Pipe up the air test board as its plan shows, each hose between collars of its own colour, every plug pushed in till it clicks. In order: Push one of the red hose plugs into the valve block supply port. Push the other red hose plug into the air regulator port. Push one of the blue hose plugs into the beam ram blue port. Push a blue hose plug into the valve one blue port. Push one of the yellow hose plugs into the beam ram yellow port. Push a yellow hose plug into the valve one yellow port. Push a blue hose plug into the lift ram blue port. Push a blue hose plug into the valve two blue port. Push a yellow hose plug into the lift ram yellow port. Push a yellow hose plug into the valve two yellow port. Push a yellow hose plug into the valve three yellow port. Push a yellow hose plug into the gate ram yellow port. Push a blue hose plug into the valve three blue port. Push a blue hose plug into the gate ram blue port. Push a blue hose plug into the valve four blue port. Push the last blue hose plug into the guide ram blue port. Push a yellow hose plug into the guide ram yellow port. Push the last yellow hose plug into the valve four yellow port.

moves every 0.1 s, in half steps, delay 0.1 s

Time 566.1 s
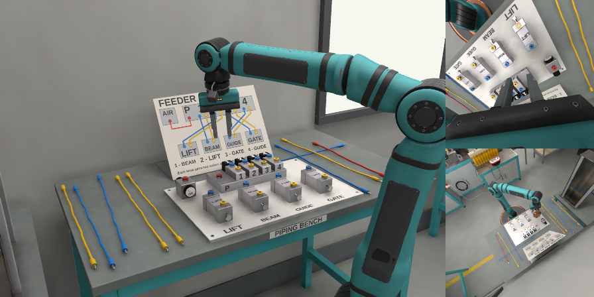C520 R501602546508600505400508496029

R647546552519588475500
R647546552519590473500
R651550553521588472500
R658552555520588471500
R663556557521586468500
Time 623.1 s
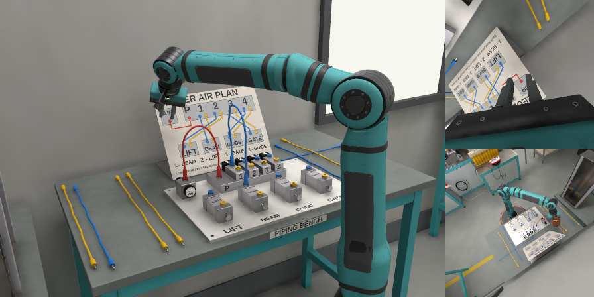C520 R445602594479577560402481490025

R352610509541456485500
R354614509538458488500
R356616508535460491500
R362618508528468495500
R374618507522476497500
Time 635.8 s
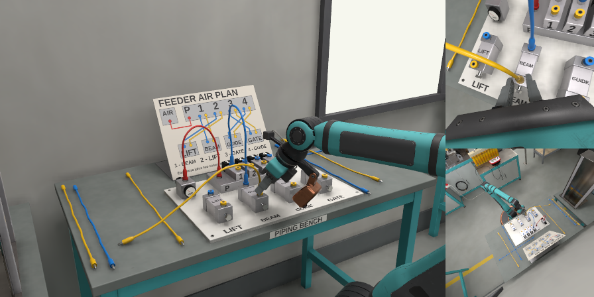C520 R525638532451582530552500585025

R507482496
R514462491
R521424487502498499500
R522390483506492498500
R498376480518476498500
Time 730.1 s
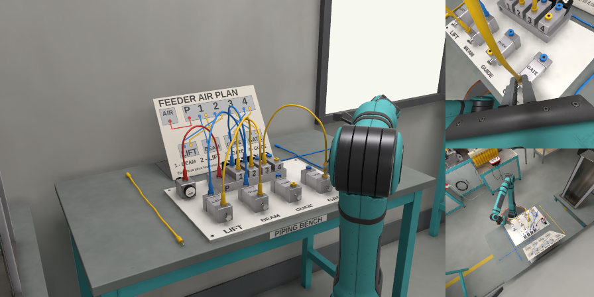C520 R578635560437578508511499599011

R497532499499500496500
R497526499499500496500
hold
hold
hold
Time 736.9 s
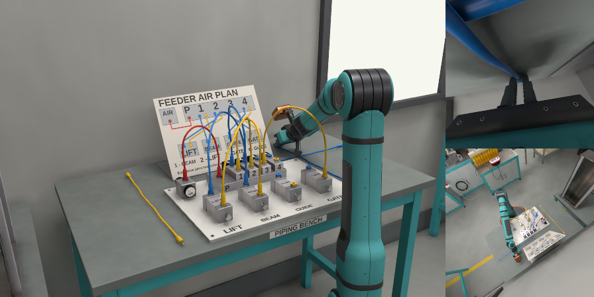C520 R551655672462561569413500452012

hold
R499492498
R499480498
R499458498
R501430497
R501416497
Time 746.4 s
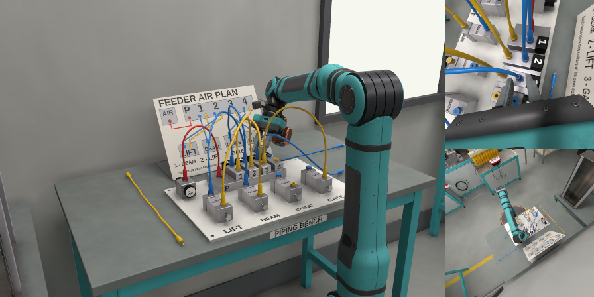C520 R527633595465581453420500560025

R543382528508500499500
R563390532521500500500
R583416537543502497500
R597442541563506495500
R606464542579512490500
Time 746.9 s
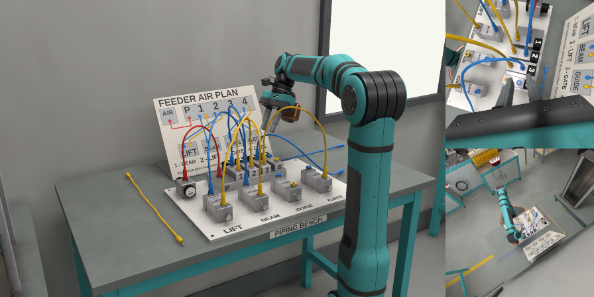C520 R537614602465586463420493559025

R611476545586516485500
R625482550588514478500
R640484556587510470503
R657492557584504461500
R668502554577498452500
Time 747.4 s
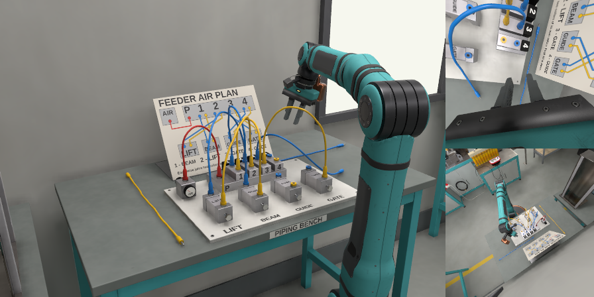C520 R562610612477595519421470554028

R672528531566494443500
R668554505554490439500
R646582472541484437500
R625602445531478438500
R597618429523476447500
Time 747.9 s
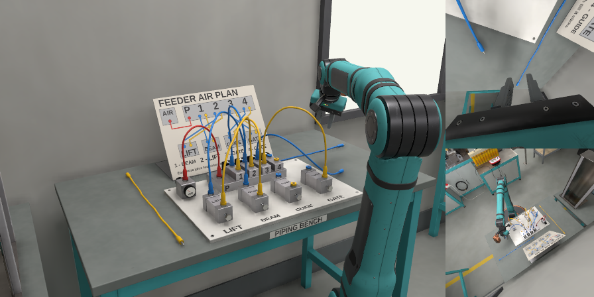C520 R589618614504587549411481541028

R573622426516478457500
R548606441510484472500
R529580459
R514548479
hold
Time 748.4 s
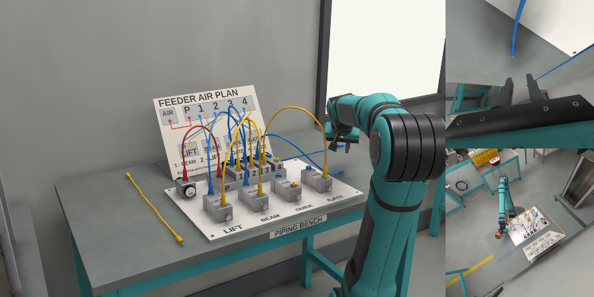C520 R600637604517580558404500529028

hold
hold
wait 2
R501510497
R501526497
R501550497496502501500
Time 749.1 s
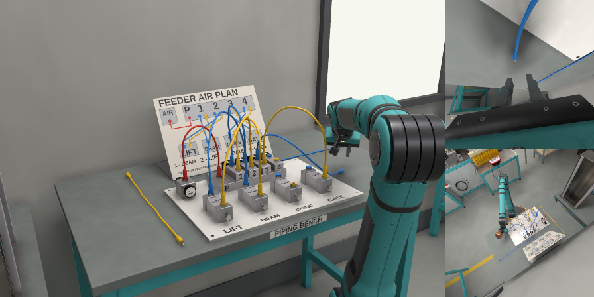C520 R601640603518580558404500529028

R501568497494502502500
R499574498492502502500
R499566498
R499548498
R501532496
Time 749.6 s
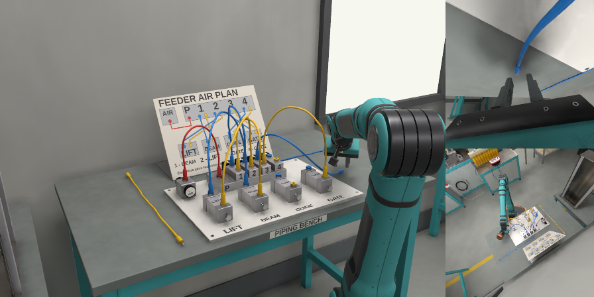C520 R601651603518582555405500530028

hold
hold
hold
hold
hold
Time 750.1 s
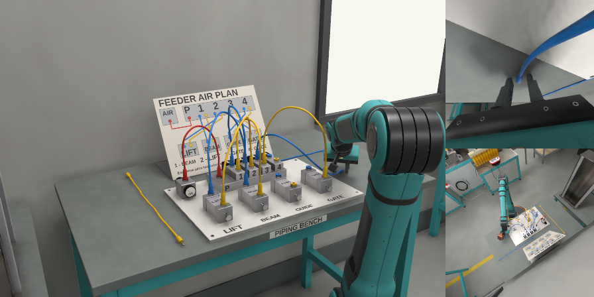C520 R601655603517582555405500530028

R499498498500500500471
hold
hold
hold
R502492499
R502480499
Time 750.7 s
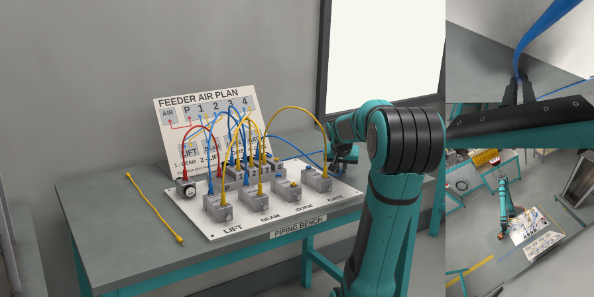C520 R601655603518582555405500530012

R502458499
R499432498
R499416498
R499414498
R501430497
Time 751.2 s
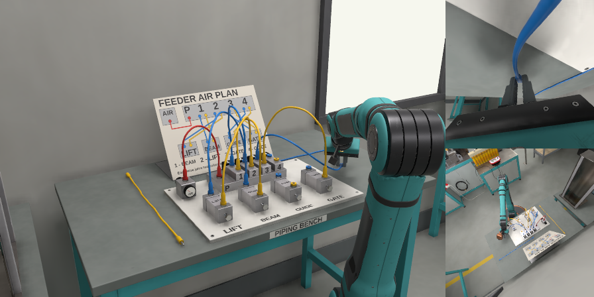C520 R601646603517582555405500530011

R501456497
hold
hold
hold
hold
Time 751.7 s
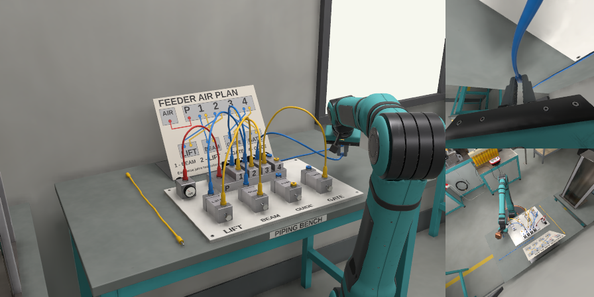C520 R601639603518582555405500530011

R500480500501504504500
R501460502499508509500
R502432506495522525500
R503414510494538540500
R496406508492550555500
R488402502495558564500
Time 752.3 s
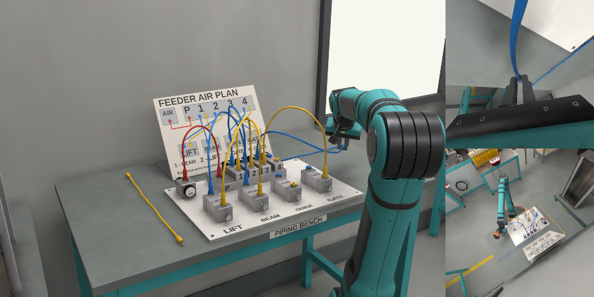C520 R601630604513585551410489541011

R475404489493558569500
R464408478490558575500
R454416466483554577500
R442426457476548577500
R436440449468544577500
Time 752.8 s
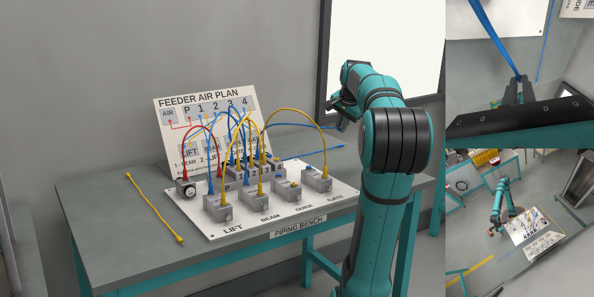C520 R596613601491589545444458571011

R429452443462538577500
R426468440455534577500
R426482438448528575500
R427498437441522571500
R430512438436516569500
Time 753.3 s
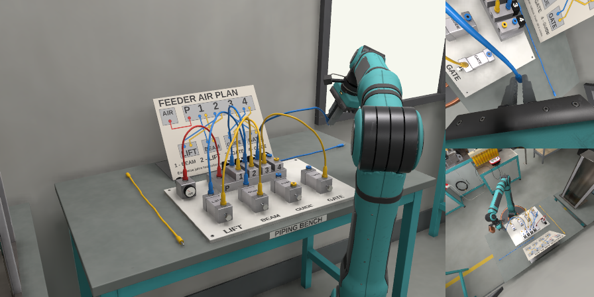C520 R583606591457585529485462591011

R429530435435514565500
R429544435439512559500
R442550443455508544500
R459548458472504526500
R478536476
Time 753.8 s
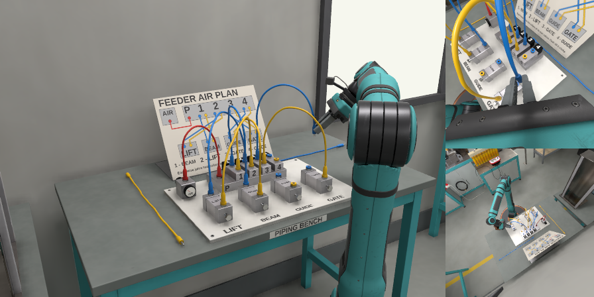C520 R571611581430571506502493600011

hold
hold
hold
hold
hold
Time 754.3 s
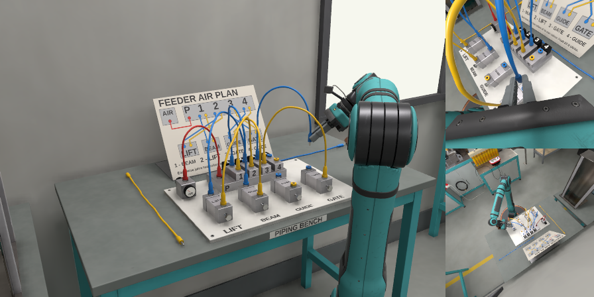C520 R568616578426567502502499600011

R501518497
R501540497
R501564497
R501578497
R501576497
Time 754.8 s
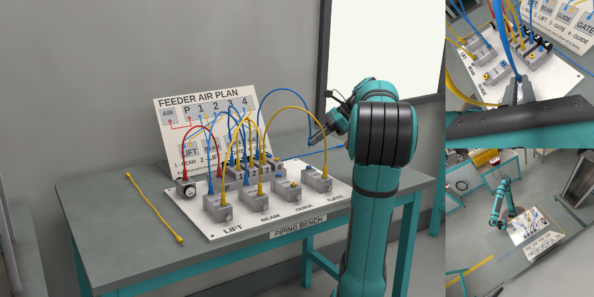C520 R568622578426567502502499600011

R501564497
R501548497
R501534497
R501524497
R499520498
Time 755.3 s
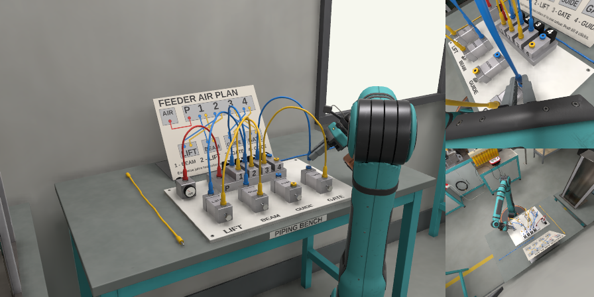C520 R568632578426567502502499600011

R499522498499502498500
R499524498499502496500
R499528498
R497530499500500494500
R497526499
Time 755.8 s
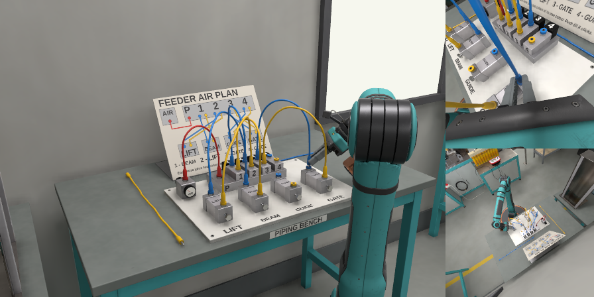C520 R568636578426568503503499600011

hold
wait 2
R499508498499500498500
R499502498500500500514
hold
R499500498
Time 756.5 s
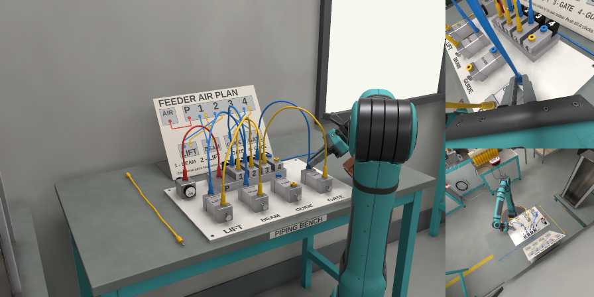C520 R568638578426568503503499600023

R501496497
R503492497
R514482498
R524464497
R535424497
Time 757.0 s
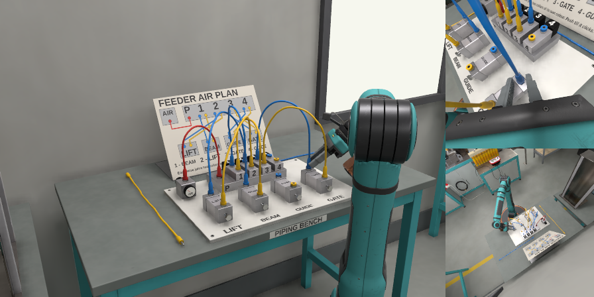C520 R569637578427568503503499600025

R537384499
R531346499
R520326498
R511316496502500493500
R506314498507500483500
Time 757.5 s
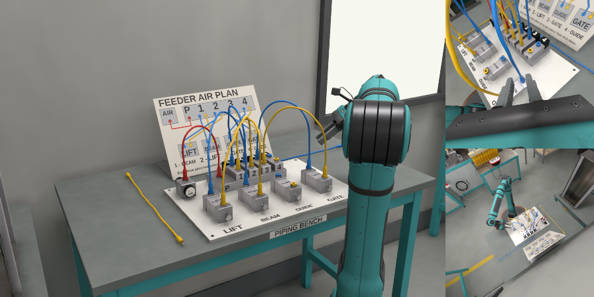C520 R574614578427568503503499600025

R506320506519502467500
R509334520533504452500
R518370551548504441500
R528408581558502433500
R540454618559500427500
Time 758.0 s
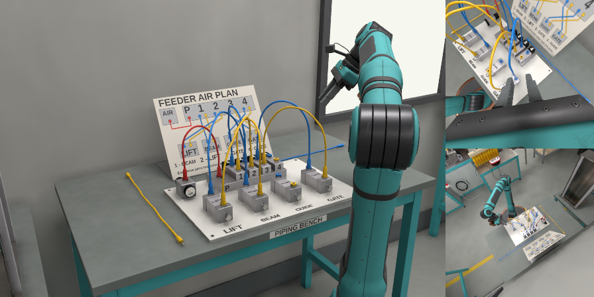C520 R577583583451585520501478598025

R549488646551498423500
R555516665538500421500
R558536675523502421500
R560550676513506422500
R560562674509506424500
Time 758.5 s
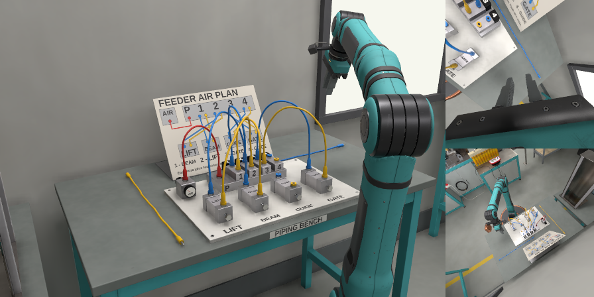C520 R587585612495592539485460590025

R561572672507506422500
R561580665505504423500
R563588658501500424500
R564596650495496424500
R565608639489492426500
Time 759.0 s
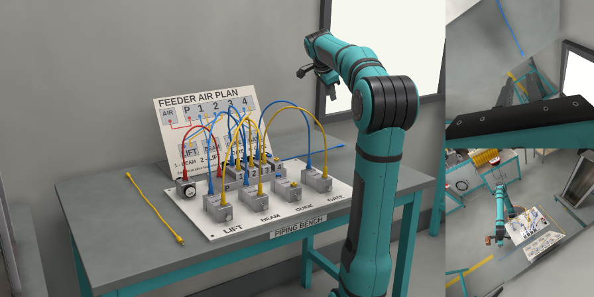C520 R599599643539583540469470590025

R568618627483490428500
R568630615484488431500
R569638600486486437500
R563644581492486450500
R557640560497486463500
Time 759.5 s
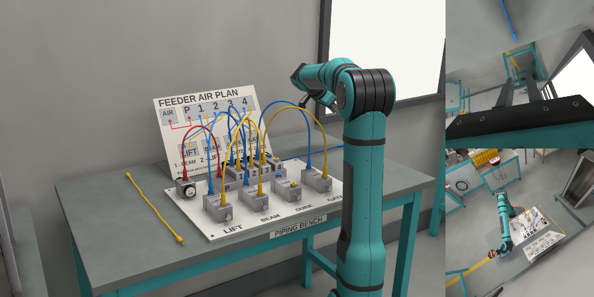C520 R612623664568564537456495590025

R539618538
R526588521
R513552508
hold
hold
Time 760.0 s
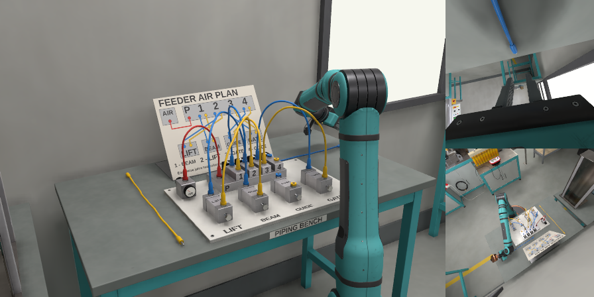C520 R617639669572557540452500588025

hold
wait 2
R499510498
R499524498
R499548498500498500500
R499566498
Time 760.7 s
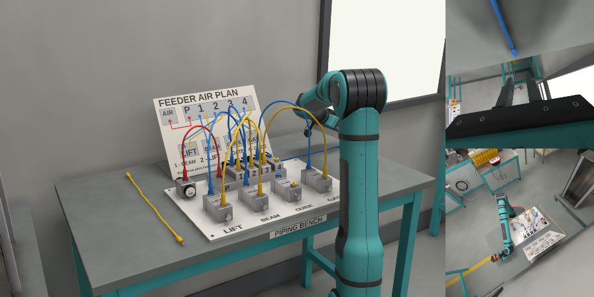C520 R618642669572558540452500588025

R499570496
R499564496500498500500
R499546496
R499532496
R497516499
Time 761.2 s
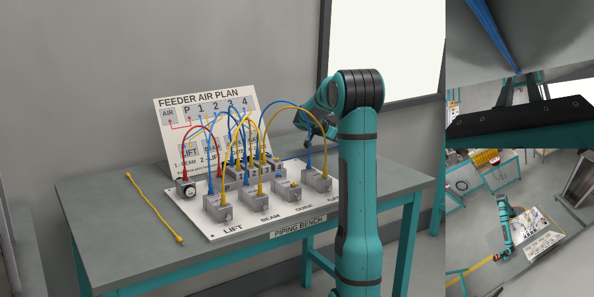C520 R618654669571557541451500587025

hold
hold
R499498498
R499498498500500500474
hold
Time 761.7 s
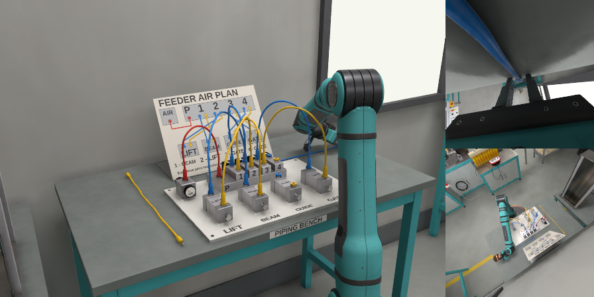C520 R617655669571557541450500587025

hold
hold
R501492497
R501480497
R499456498
R499430498
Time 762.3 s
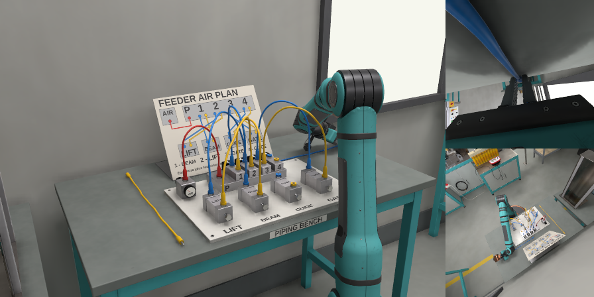C520 R618653669571558541450500587011

R499414498
R499414498
R499430498
hold
R499476498
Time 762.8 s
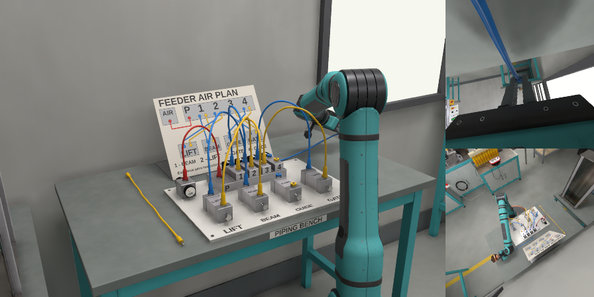C520 R618641669571558540450500587011

hold
R499494498
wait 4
R497496497
hold
hold
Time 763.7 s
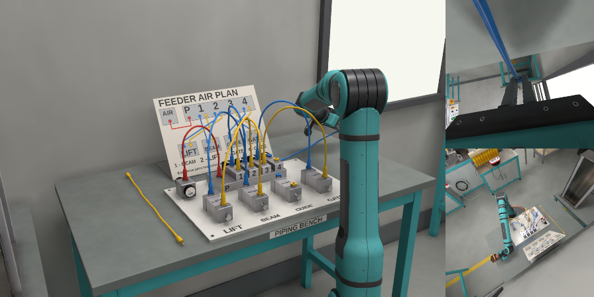C520 R617639669571558541450500587011

hold
R503478497
R511456496
R525412494497500499500
R539372492493498498500
R550342492488496495500
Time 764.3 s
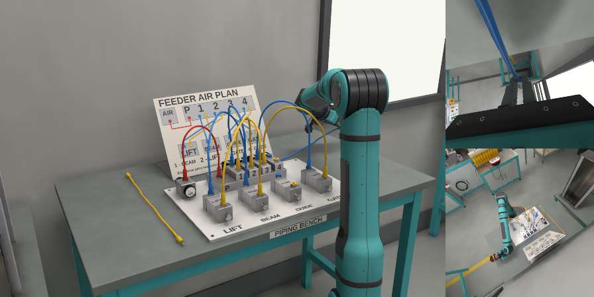C520 R619634669571558540450500587011

R556326493484496495500
R561322493481496493500
R560320498483496493500
R559320500487498492500
R558318503493500492500
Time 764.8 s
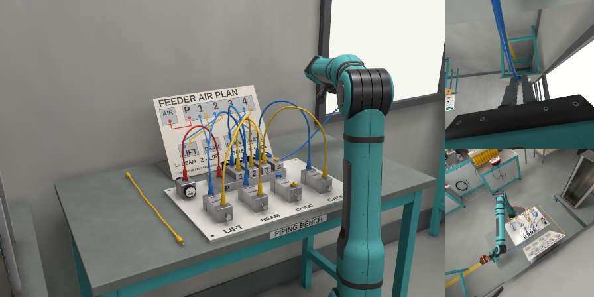C520 R629604668572560536448510585011

R555316508499502492500
R553314515505502490500
R546314525508500491500
R535318537508498491500
R515326560504492492500
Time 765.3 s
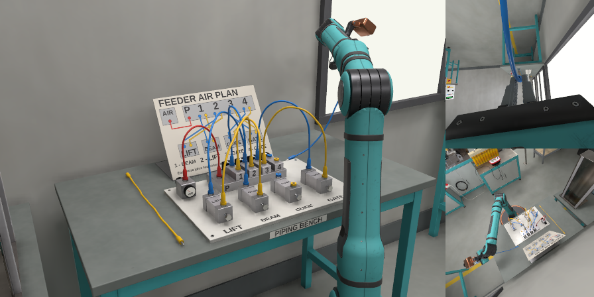C520 R639571671574557535449514585011

R488344580498486492500
R444390593486476494500
R402440594475468493500
R366498568460460494500
R345540533448454496500
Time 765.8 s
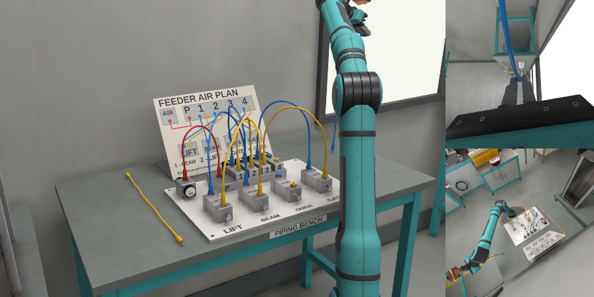C520 R634545686572557540440521577011

R337570489438450497500
R341586454430450497500
R349592426425448496500
R355596406424448497500
R364594390424446497500
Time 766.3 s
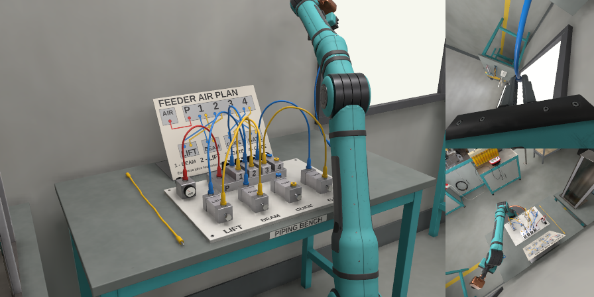C520 R605558683562570535422549540011

R372592381424444499500
R381586378424444497500
R391580382425442495500
R400574385424440491500
R408568389425438490500
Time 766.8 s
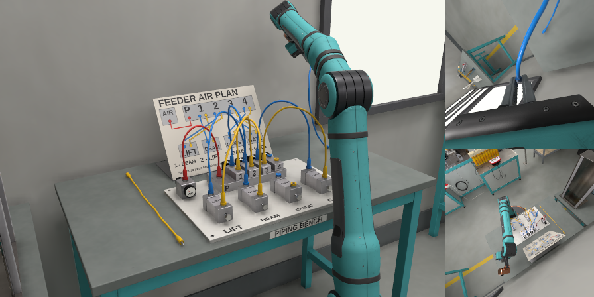C520 R584573665555581521419558490011

R414566389425438490500
R417564390426438492500
R417566386424438493500
R414568382425440495500
R409572374426442498500
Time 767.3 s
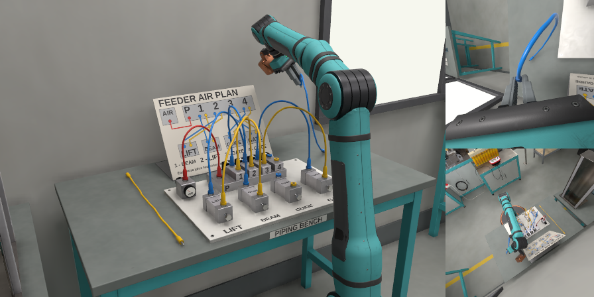C520 R566587643556583503442542431011

R407576366432448503500
R405580358440456504500
R403582354452468507500
R406582356464478505500
R412580362475486506500
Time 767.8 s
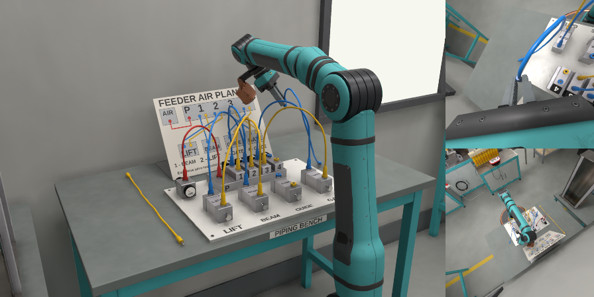C520 R548601619557581488468509406011

R430570386
R449556413490498503500
R470534446
hold
R496506487
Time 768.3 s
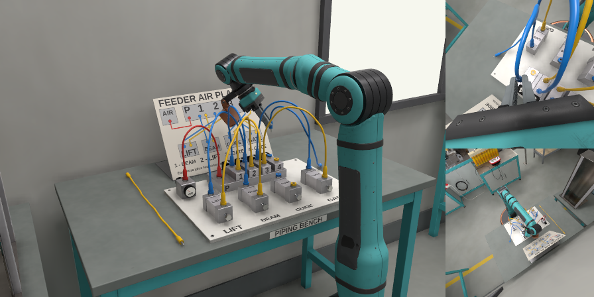C520 R537612601556581484472500404011

R500502494
hold
hold
hold
hold
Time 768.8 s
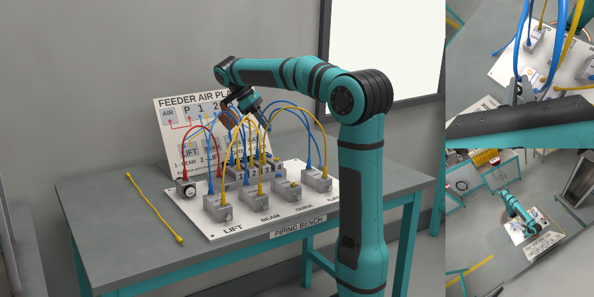C520 R536613600556581483472499404011

R504498499
hold
hold
R504518499
R504540499
R504564499
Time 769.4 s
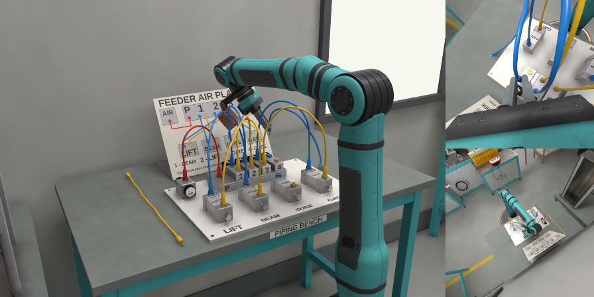C520 R537614600556581483472499404011

R502578499
R501578497
R501570497
R501548497
hold
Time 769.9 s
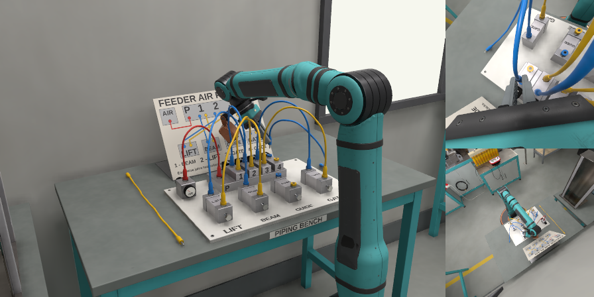C520 R537627600556581483472499404011

hold
hold
hold
hold
R502500499
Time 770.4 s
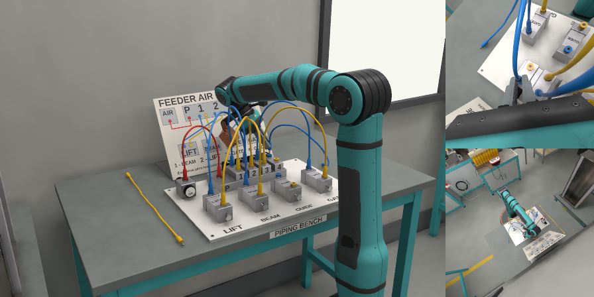C520 R537630600556581483472499404011

R502502499
R502508499
R502512499
R502518499501500502500
R504522499501500504500
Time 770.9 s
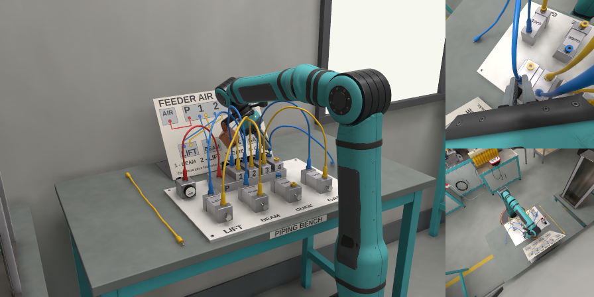C520 R537632600556581483472499404011

R504526499
R506530498501500504500
R506526498501500504500
hold
hold
